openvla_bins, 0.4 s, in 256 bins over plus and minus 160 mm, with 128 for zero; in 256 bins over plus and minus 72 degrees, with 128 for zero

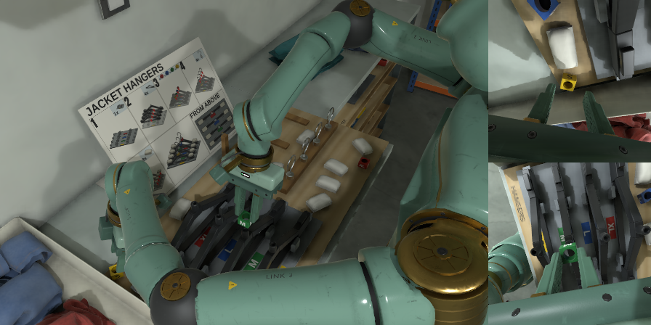R 6 98 817, -8 82 57, -85 -36 39, 24. L -263 199 864, -27 78 57, 41 63 -66, 42. Base. Camera 807, -1 -72 -69

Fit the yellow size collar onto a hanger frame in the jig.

128 137 131 128 129 129 0 128 129 129 128 128 128 98 128 128 128
